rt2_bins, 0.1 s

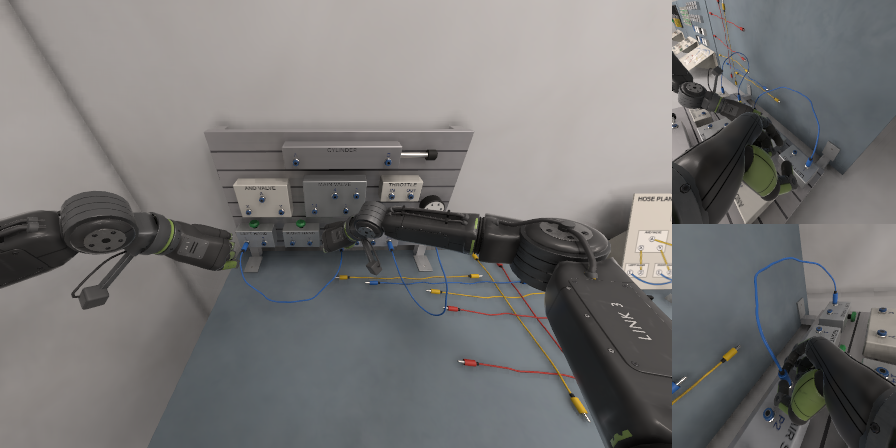R 615 -16 979, 64 -19 -75, -3 97 -26, 2, tips 17 35 106, 20 58 109, 7 45 62, -10 43 56, -22 42 51. L 469 266 1093, 73 24 -64, 7 90 42, 13, tips 17 -27 107, 17 -67 108, 6 -43 74, -10 -41 66, -21 -39 60. Base. Head 0 37. Camera 111 2 1449, 80 0 -61, 0 -100 0

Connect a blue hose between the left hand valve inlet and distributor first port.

0 127 128 128 128 128 128 255 128 128 128 128 128 128 128 128 128 128 128 128 128 128 128 128 128 128 128 128 128 220 128 128 128 128 128 128 128 128 128 128 128 128 128 128 128 128 128 128 128 128
